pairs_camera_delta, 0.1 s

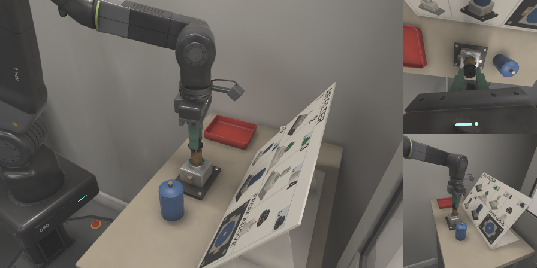R -13 14 700, -1 80 60, -24 58 -78, 24. Camera 1443, 0 -80 -60

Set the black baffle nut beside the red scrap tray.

position x=+8 y=-23 z=+2 rotation rx=-0.1 ry=+8.8 rz=+6.5 grip=-24
